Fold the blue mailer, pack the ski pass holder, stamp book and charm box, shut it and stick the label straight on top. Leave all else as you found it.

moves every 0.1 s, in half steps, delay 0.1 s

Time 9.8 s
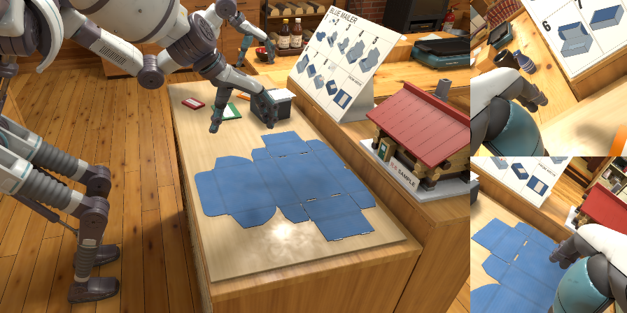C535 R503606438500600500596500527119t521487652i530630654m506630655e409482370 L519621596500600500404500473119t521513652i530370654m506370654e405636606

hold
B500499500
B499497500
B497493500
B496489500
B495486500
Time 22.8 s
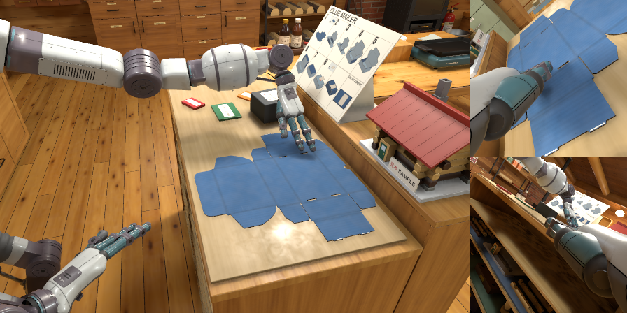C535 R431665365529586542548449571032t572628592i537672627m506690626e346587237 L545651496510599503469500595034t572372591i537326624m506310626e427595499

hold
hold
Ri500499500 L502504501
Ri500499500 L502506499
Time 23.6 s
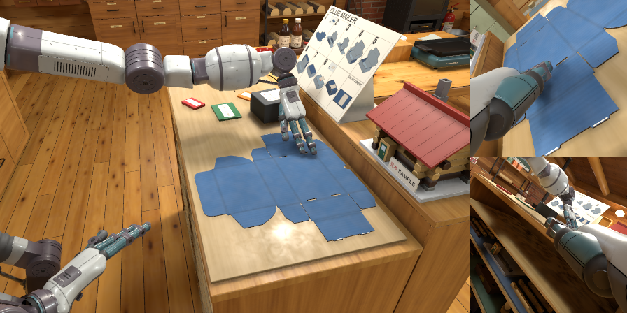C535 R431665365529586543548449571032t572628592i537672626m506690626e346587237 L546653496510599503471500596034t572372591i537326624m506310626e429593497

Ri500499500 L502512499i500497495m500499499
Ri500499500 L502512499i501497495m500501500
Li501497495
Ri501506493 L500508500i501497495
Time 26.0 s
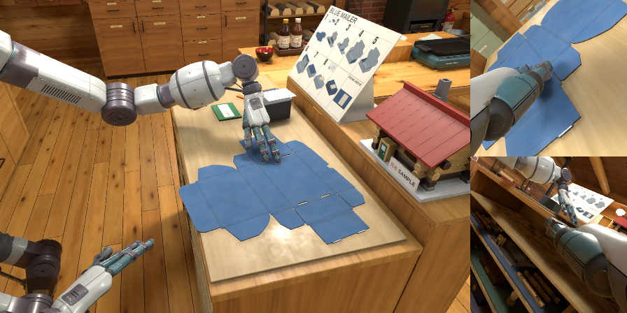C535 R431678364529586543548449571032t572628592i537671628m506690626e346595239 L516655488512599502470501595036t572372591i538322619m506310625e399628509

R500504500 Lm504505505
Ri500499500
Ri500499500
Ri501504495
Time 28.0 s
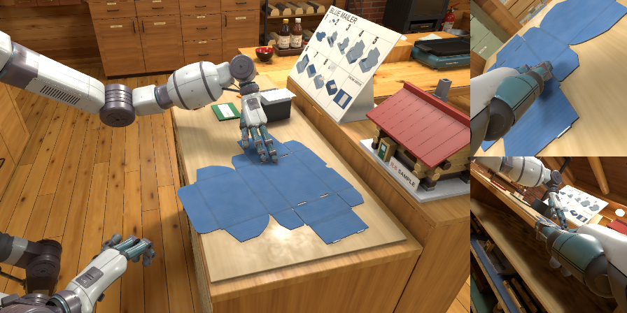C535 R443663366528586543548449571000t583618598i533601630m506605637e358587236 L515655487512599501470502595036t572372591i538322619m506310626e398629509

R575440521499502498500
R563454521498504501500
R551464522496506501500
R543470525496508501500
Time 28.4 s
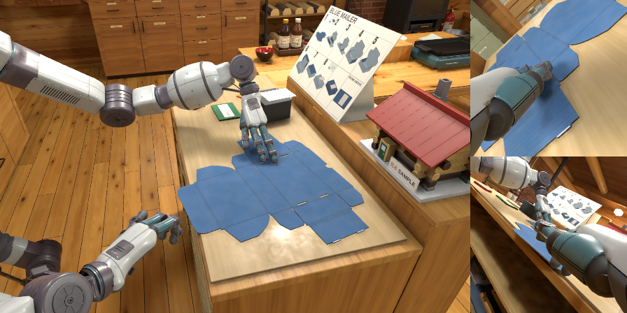C535 R458651370528586541549450571000t583618598i533601630m506605637e374581236 L515655487512599501470502595036t572372591i538322619m506310626e398629509

R541474525497508503500e534526515 Lm503507506
R537478526495508504500e530536518
R536482529495506504500e525550522
R534482531497506503500e520562525
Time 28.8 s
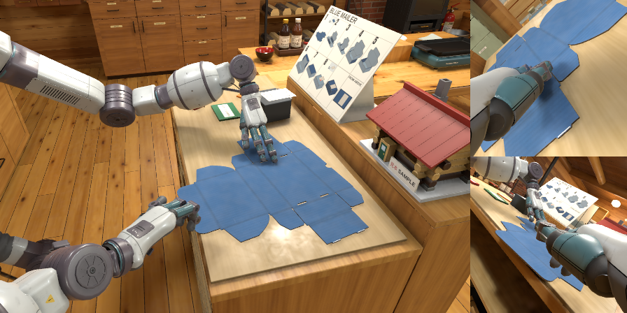C535 R467645375528589537554454570000t583618598i533601630m506605637e383585239 L515655487512599501470502595035t572372591i538322619m507311626e398629509

R536482531499506502500e519570530 Lm503505506
R542484535496506501500e523588543
R551484545495508504500e538598557
R558482554493510504500 Lm503508508
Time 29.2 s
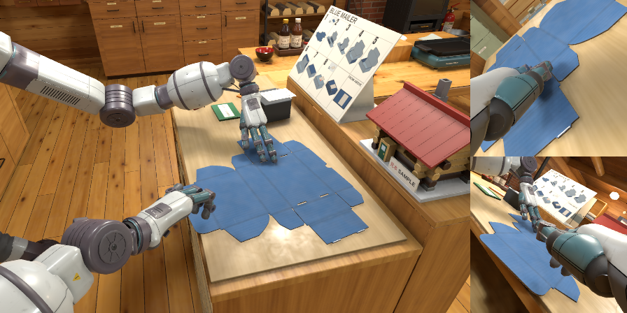C535 R474642381528590533558457569000t583618598i533601630m506605637e387600246 L515655487512599501470502595035t572372591i538322619m506310625e398630509

R568486559493512506500 Lm503507508
R573490564492512507500
R575492569492512507500
R574492574493512506500
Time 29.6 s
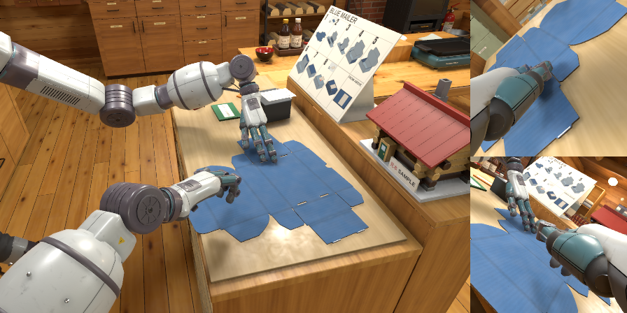C535 R488639393525593526566464566000t583618598i533601630m506605637e402618263 L515655487512599501470502595035t572372591i538322619m507311626e398630509

R574496574493514506500 Lm502506507
R574498574493514506500
R577498575493512506500
R582498578495512506500 Lm502505506
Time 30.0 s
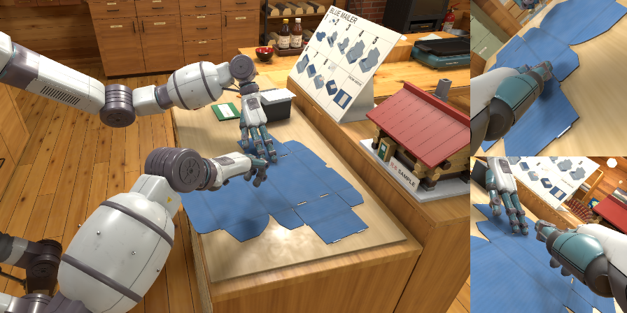C535 R503638408522596519573471561000t583618598i533601630m506605637e419630286 L515655487512599501470502595035t572372591i538322619m507311627e398630509

R580498580495514506500 Lm502505505
R579498581493514506500 Lm502504505
R576496580493512506500
R575496578493512506500e561480605 Lm502504504
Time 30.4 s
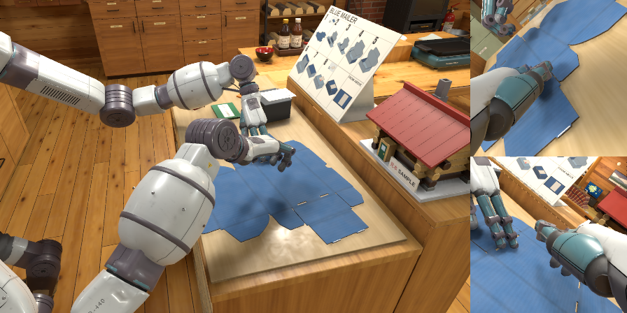C535 R519637424517598513580478556000t583618598i533601630m506605637e434632311 L515655487512599501470503595035t572372591i538322619m507310626e398630509

R576498573495512506500e555474600 Lm502505505
R579500570495512504500
R578514566497512503500 Lm502504503
R578526566499510502500 Lm502503502
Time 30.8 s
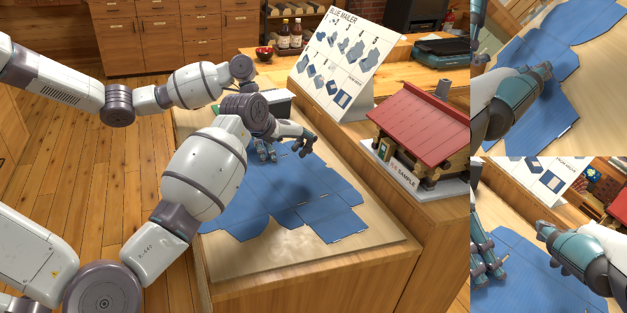C535 R535636440513599508585485550000t583618598i533601630m506605637e446627333 L515655487512599501470503595034t572372591i538322619m507312629e398630509

R576540565499510502500 Lm502503502
R570546560499508502500 Lm502503501
R558540547498506501500 Lm502502500
R544528529499506498500 Lm502501499
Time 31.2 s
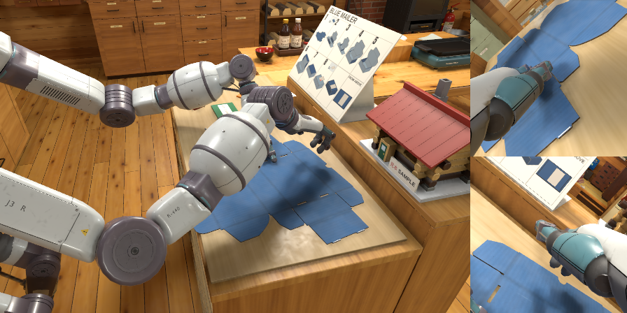C535 R550643454509599505589490545000t583618598i533601630m506605637e452621353 L515655487512599500470503595035t572372591i538322619m507312628e398630509

R524514511 Lm501503500
R509508502501502498500 Lm501504502
Lm501505504
Li500501501m501503503
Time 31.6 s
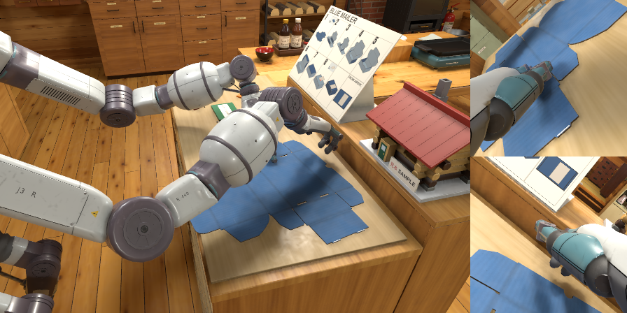C535 R555646459509600504590490543000t583618598i533601630m506605637e453619360 L515655487511599502470502595036t572372591i538322619m506310623e398630509

R501504498 Lm501503504
hold
R501504498 Lm501504505
R501504498 Li499501501m501504506
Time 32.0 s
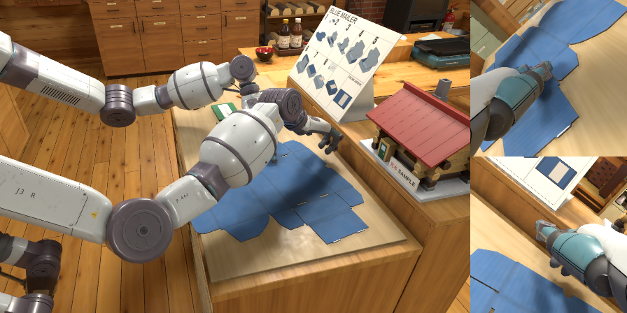C535 R556646458510599504590490542000t583618598i533601630m506605637e453619360 L515655487511599502470502595036t572372591i538322619m506310623e398629509

Li499501502
R502502499 Lm501504506
Lm501506508
Lm501505506
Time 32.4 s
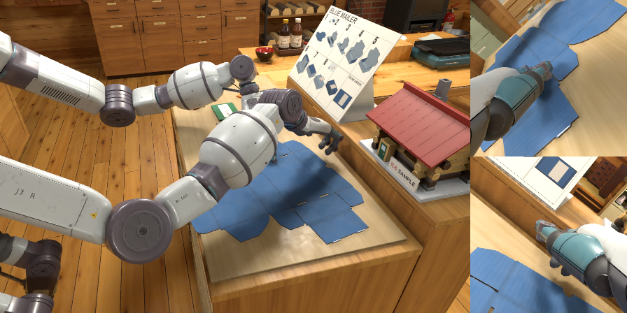C535 R556646458510599504590489542000t583618598i533601630m506605637e453619360 L515655487511599502470502595036t572372591i537322620m506310624e398629509

R502504499 Li500502502m501505506
R502508499 L500510500i501500499m501504505
R502514501 L500512500i500501501
R502518501 L500512500i501499499
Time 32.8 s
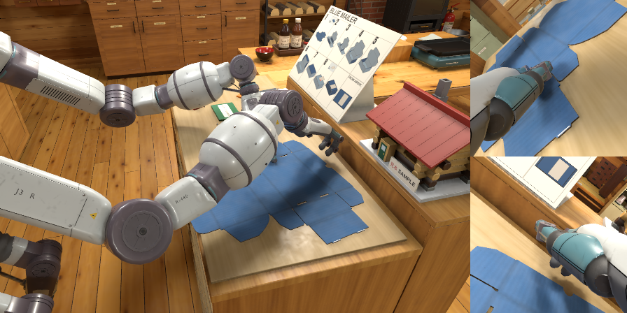C535 R556647458510599504590489542000t583618598i533601630m506605637e453619359 L515655487512599501470502595035t572372591i537323620m506310625e398629509

R502522501 L499512498
R502524499e499502496 L499512498i500500499
R502520499 Li500499498
R502514499 Li500500499m501505506
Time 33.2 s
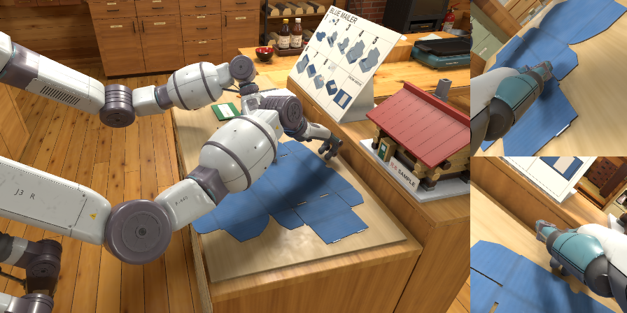C535 R556651458510599504590490542000t583618598i533601630m506605637e452620360 L515656487512599501470503595036t572372591i538323619m506310625e398630509

R501508502 Li500500501
R498504501 Li500501501
R496504499 Li500501501
R495504497m501500501
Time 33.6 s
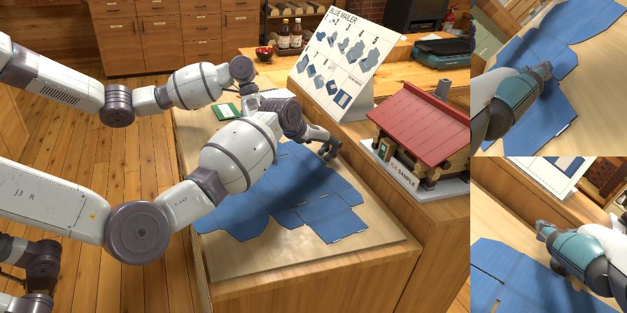C535 R556652458510599504590489542000t583618598i533601630m506605637e452621359 L515656487512599500470503595036t572372591i538323619m506310625e398630509

R494504495
R494506495 Lm501505505
R493506496
R493506496
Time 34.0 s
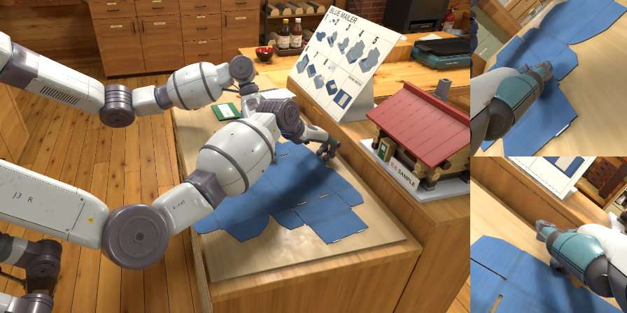C535 R554652457510599505590489542000t583618598i533601630m507606637e452622358 L515656487512599500470503595036t572372591i538323619m506310625e398630509

R495506497 Lm501505506
R497506497m500496500
Lm501506507
Rm499495500
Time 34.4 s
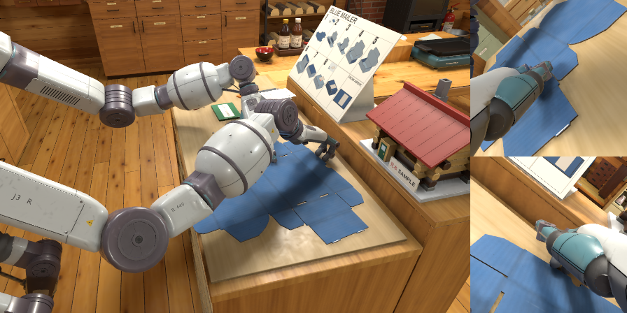C535 R554652457510599505590489542000t583618598i533601630m507608638e451622357 L515656487512599500471503595036t572372591i538323619m506309625e398630509

Rm499494500
hold
Rm500494499 Lm501507507
R498506499m500494499
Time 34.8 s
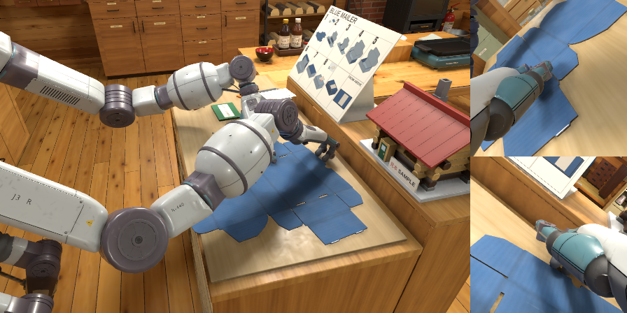C535 R554652457510599505590489543000t583618598i533601630m506607638e451622357 L515656487512599500471503596036t572372591i538323619m507310625e398630509

R498504499
R496500499 Lm500507508
R496498499 Lm499507508
R496494499m501494499 Lm498507508
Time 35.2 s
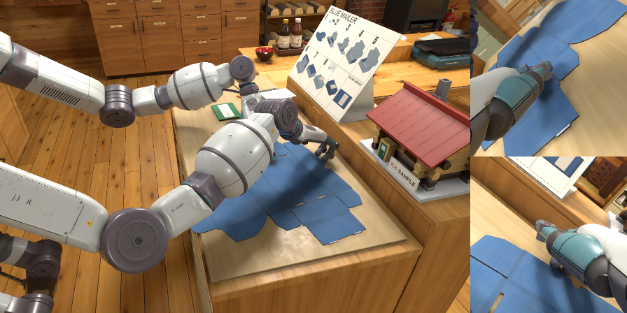C535 R553652456510599504590489542000t583618598i533601630m506606638e451622357 L515656487512599500471503596036t572372591i538323619m508310625e398630509

R496492499m501494499
R496490501
R496490501 Lm497508509
R496488501
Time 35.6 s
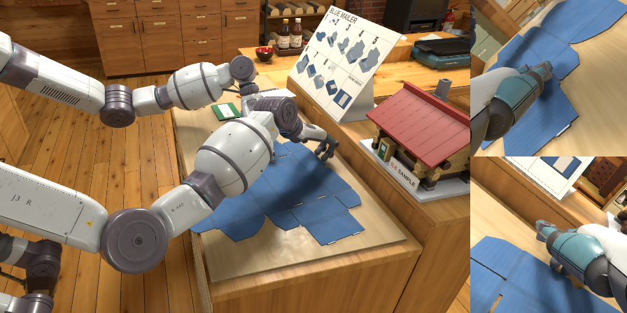C535 R553650456509599504590490542000t583618598i533601630m507604638e451622356 L515656487512599500472503596036t572372591i538323619m508310625e398630509

R496486501m500496499 Lm496508509
R498486499m500503500
R498488499m500504500 Lm496508509
R498488499m500504500
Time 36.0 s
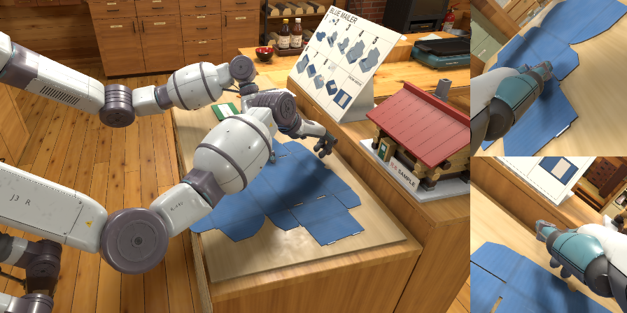C535 R551647456510599504590489542000t583618598i533601630m507603637e452622356 L515655487512599500472503596036t572372591i538323619m507310625e398630509

R497490497 Lm496508508
R499494496 Lm496507507
R499498498
Lm496508508
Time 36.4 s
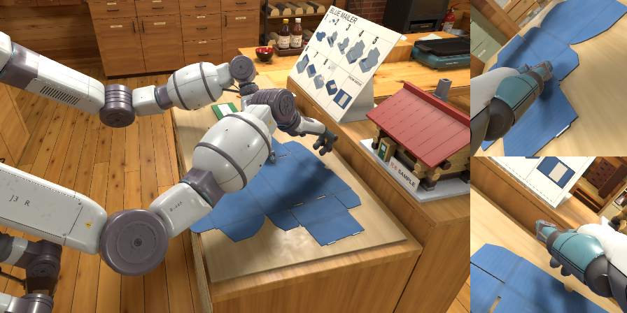C535 R551645455510599504590489542000t583618598i533601630m507605637e452622355 L515655487512599500472503596036t572372591i538323619m507310625e398630509

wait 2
Lm497509509
hold
R503502503
hold
Lm497509509
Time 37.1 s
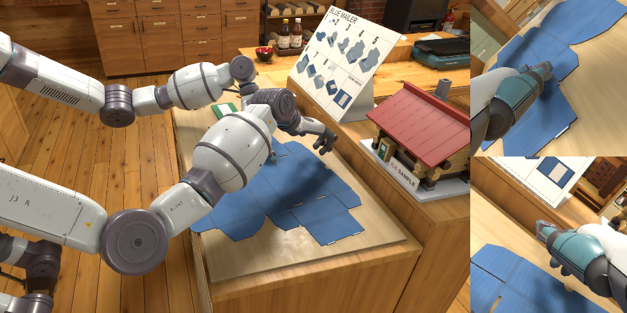C535 R551645456510599504590489542000t583618598i533601630m507605637e452621355 L515655487512599500472503596035t572372591i538323619m506310625e398630509

hold
Lm497509510
R501504502
R501506510501500498500 L501512502
R500510521
R497516532503502495500 L502514501
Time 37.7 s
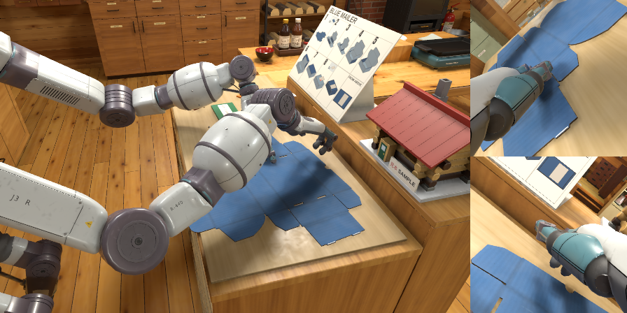C535 R551645457511599505590488542000t583618598i533601630m507605637e451622357 L515655487512599500472503596035t572372591i538323619m506310626e398630509

R496520541503504491500 L502516501
R493522546503504491500
R497518545503502491500 L501516502
R498514536504502493500e495504518 L501516502
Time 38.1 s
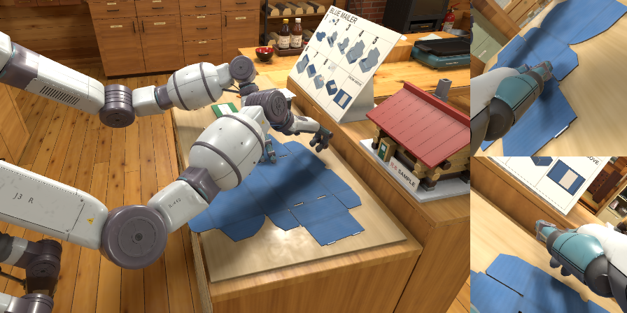C535 R550648464515599507590483540000t583618598i533601630m507605637e449624361 L515656487513599500472504596035t572372591i538323619m506310625e398630509

R497514526
R500516513501500498500 Lm498510510
R497520505
R498520501
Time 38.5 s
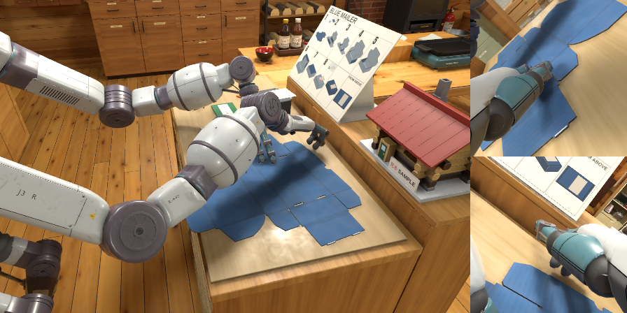C535 R549651470519598508590479539000t583618598i533601630m507605637e448626364 L515656487513599499472504596036t572372591i538323619m506310625e398630509

R500518500 Li500500501
R499514498
R495510497
R493510496m500500501 Li500502502m498510511
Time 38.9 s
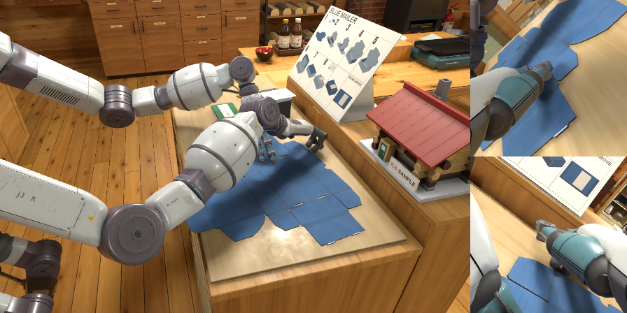C535 R549653470519598509590479539000t583618598i533601630m507605637e447626363 L515656487513599499472504596036t572372591i538322619m506310625e398630509

R492508494 Li499503503
R492508494
R493508496m500497501 Li500500499
R493508496m500495500 Li500500499
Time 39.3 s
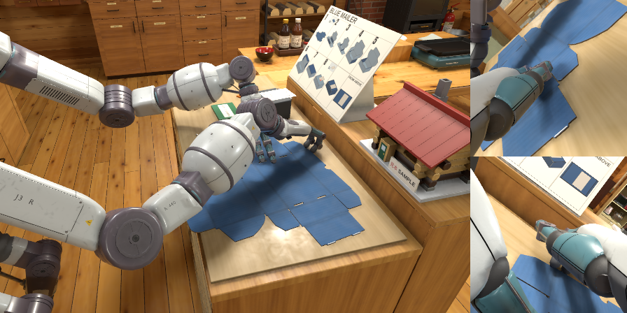C535 R547653469520598509589478539000t583618598i533601630m507609638e446628362 L515656487513599499472504596035t572372591i537323620m506310626e398630509

R493506496m500493500
R493502498m500491500
R495498497m500489499 Lm498510510
R495494497m500488498 Li500500501m498510510
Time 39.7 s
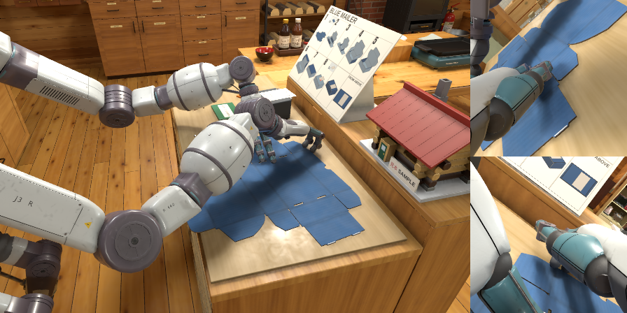C535 R546653469520598509589479539000t583618598i533601630m507612639e446628361 L515656487513599499472504596035t572372591i537323619m506310625e398630509

R495490497m500486497
R495488497m500486496 Li500501502m497511511
R496486499m500486496 Lm496511511
R496484499m500486495 Li500501501m494512512
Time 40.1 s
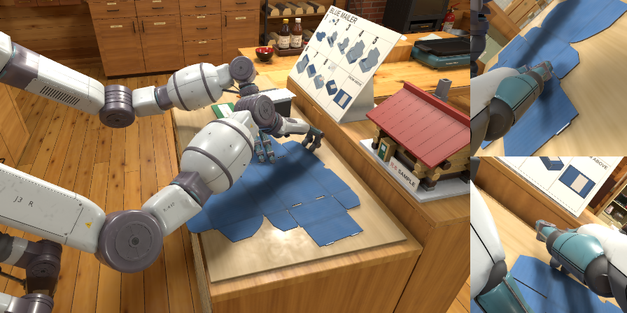C535 R545651468519598508589479540000t583618598i533601630m507609640e446628361 L515656487513599499473504596036t572372591i538322619m509309625e398630509

R495484497m500486495
R491486497m500486495 Lm493512512
R489486497m500492497 Lm493512512
R494488500m500506502 Li500501501
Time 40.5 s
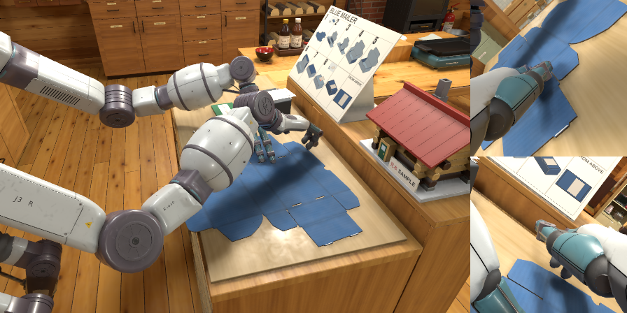C535 R544648468519598508590479539000t583618598i533601630m507596635e447628360 L515656487513599499473504596035t572372591i537323619m507310625e398630509

R498492501m500509503
Rm500508502
Rm500504501
hold
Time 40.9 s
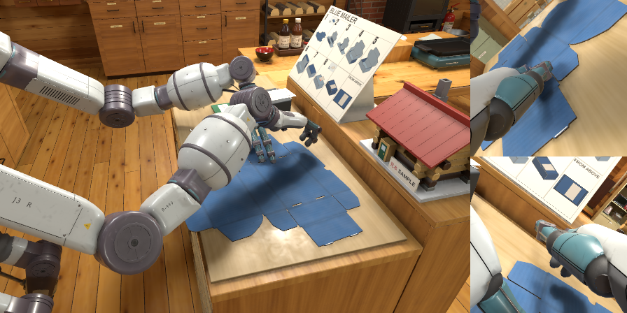C535 R543646468519598509590479539000t583618598i533601630m507603637e447628360 L515656487513599499472504596035t572372591i537323620m506310625e398630509

hold
R515504487500502500500 L501506504i501500500
R531504472 L502494506
R547504455500504500500 L502480508
R554504444500506500500e515484473 L502472506m500509509
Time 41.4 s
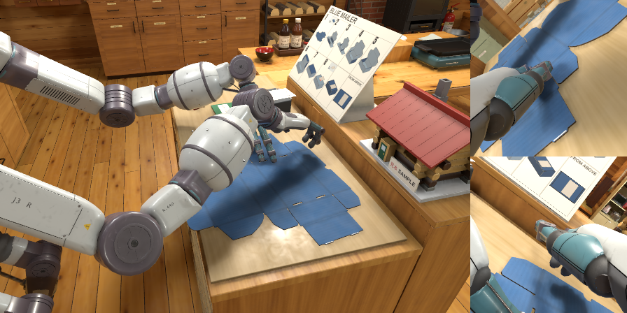C535 R546646465519598508590479539000t583618598i533601630m507605637e447627359 L515655487512599500472503596034t572372591i538323620m503313628e398629509

R554506436500506500500 L504474505505504503500m501505505
R548506431500504500500 L509482503504514501500m503498498
R543512429 L520490502502520501500m503491491
R538516430 L528492504501522502500m503490490
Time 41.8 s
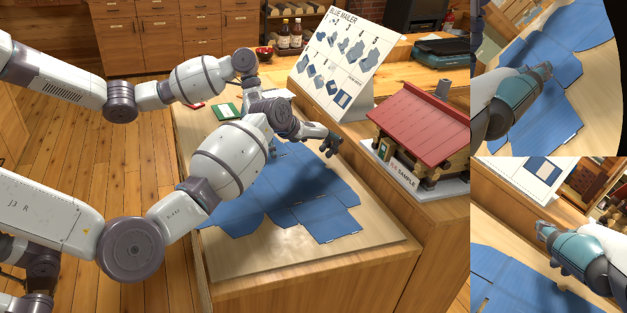C535 R556647452519598507591479535000t583618598i533601630m507605637e450624352 L516650489511599502476500597030t572372591i538323620m503321636e401626510

R528516441 L537494506501522502500
R517512459 L542496508500520500500
R506510479 L542496508500518500500
R500510492 L540498509502516499500m500499499
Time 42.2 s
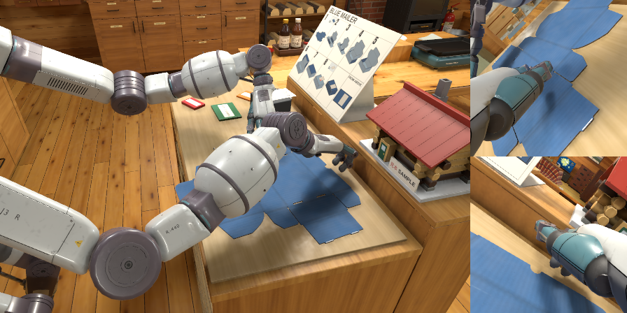C535 R563650440519598507591479535000t583618598i533601630m507605637e450624346 L523649489511599501491500600035t572372591i538323620m506311626e411616507

R498510499 L533498507502512499500
R496512501 L524500503502508499500
R496514501
R494512502 L504500501
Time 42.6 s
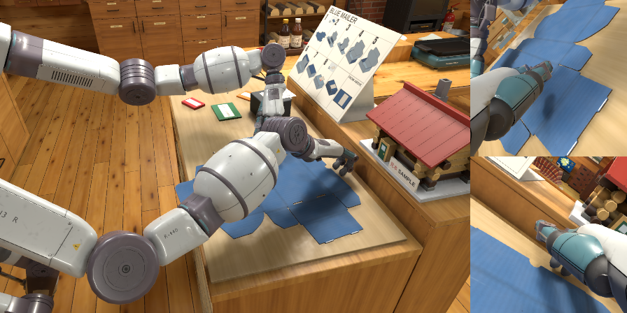C535 R562652439519598507591479535000t583618598i533601630m507605637e449625345 L530649491511599500501500600035t572372591i538323620m506310626e420605504

R487508498e497504489 L500502500500500500500
R479506494
R469506488
R462506486
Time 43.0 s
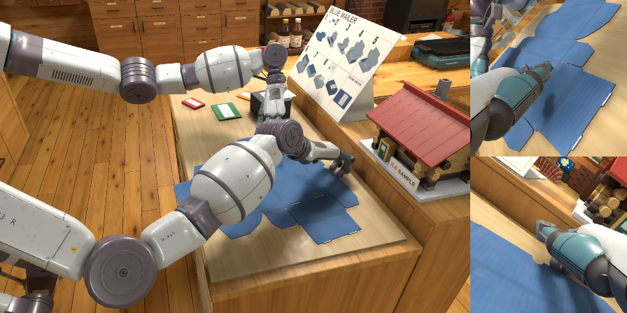C535 R560653439520598507591479535000t583618598i533601630m507606637e448627343 L530648491511599500501500600035t572372591i538323620m506310625e421605503

R459506487m500498500
R457504488
R459504487
R461504487
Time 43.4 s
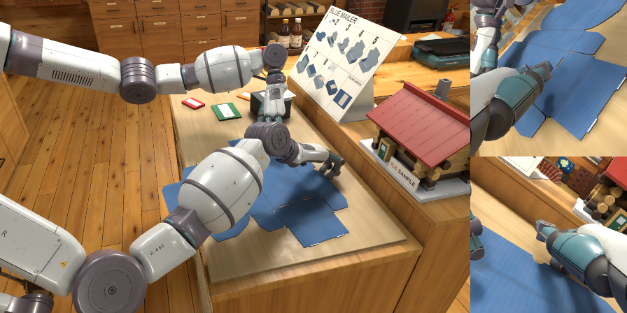C535 R551653436520598508591478535000t583618598i533601630m507606637e443632336 L530648491511599500501500600035t572372591i538323620m506310625e421605503

R459502487m500498501
R457502488
R458502485e485510471
R460502485e485508471
